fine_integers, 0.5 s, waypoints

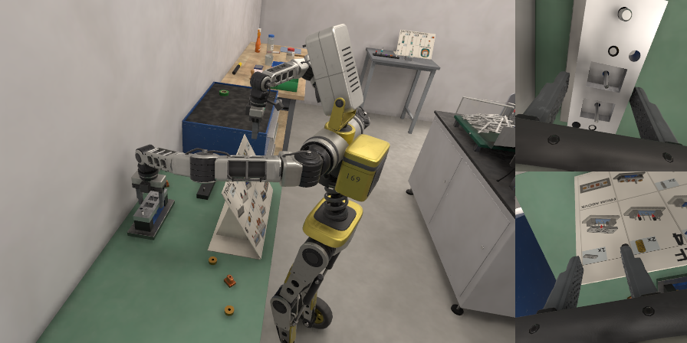R 365 4 302, 0 0 -100, -42 91 0, 44. L 564 381 79, 0 1 -100, -91 -42 0, 70. Base. Camera -248 1038 910, 41 -73 -55, -83 -54 9
36547,440,30233,6801,-30663,-28,4373,56443,38135,7933,-26433,16888,56,6990,0,0,0

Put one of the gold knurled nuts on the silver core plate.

36547,441,30241,6801,-30662,-29,4373,54761,39089,13270,-26746,16557,-101,5338,1,5,-2
